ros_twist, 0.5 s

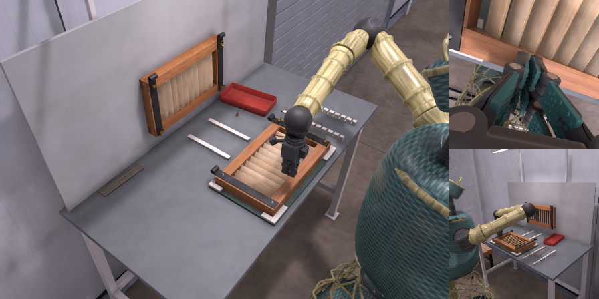R 461 92 115, 0 0 -100, 27 -96 0, 3. Base. Camera -108 895 1127, 55 -48 -69, -66 -75 0

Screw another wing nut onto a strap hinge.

twist: {linear: {x: -0.055, y: 0.199, z: -0.025}, angular: {x: 0.00, y: 0.00, z: 0.00}}
gripper: {position: 0.000}
cmd_vel: {linear: {x: 0.000, y: 0.000}, angular: {z: 0.000}}
